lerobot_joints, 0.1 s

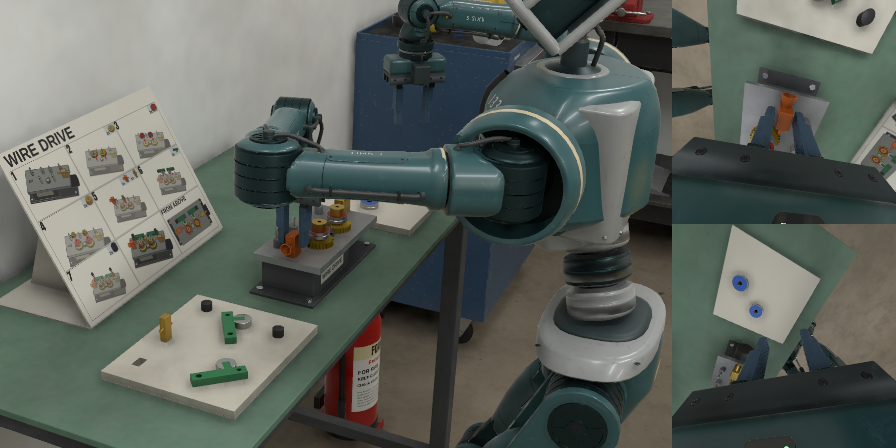R joints 106 73 -94 115 -80 99 -87, 387 -332 186, 0 0 -100, -77 -64 0, 45. L joints 92 27 -96 101 -89 85 -16, 437 72 87, 0 0 -100, 100 0 0, 26. Torso joints 406. Base. Camera -234 1415 791, 37 -83 -41, -91 -42 3
{"right_j1.pos": 106.2, "right_j2.pos": 72.9, "right_j3.pos": -93.6, "right_j4.pos": 115.1, "right_j5.pos": -80.4, "right_j6.pos": 98.6, "right_j7.pos": -86.9, "right_grip.pos": 40, "left_j1.pos": 91.5, "left_j2.pos": 27.5, "left_j3.pos": -95.5, "left_j4.pos": 101.2, "left_j5.pos": -89.3, "left_j6.pos": 84.9, "left_j7.pos": -16.1, "left_grip.pos": 24, "t1.pos": 405.9, "forward.pos": 0.0, "left.pos": 0.0, "turn_left.pos": 0.0}

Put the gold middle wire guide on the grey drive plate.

{"right_j1.pos": 106.2, "right_j2.pos": 72.8, "right_j3.pos": -93.6, "right_j4.pos": 115.1, "right_j5.pos": -80.3, "right_j6.pos": 98.6, "right_j7.pos": -86.8, "right_grip.pos": 40, "left_j1.pos": 93.4, "left_j2.pos": 28.8, "left_j3.pos": -94.1, "left_j4.pos": 101.5, "left_j5.pos": -87.3, "left_j6.pos": 86.8, "left_j7.pos": -17.2, "left_grip.pos": 24, "t1.pos": 405.9, "forward.pos": 0.0, "left.pos": 0.0, "turn_left.pos": 0.0}
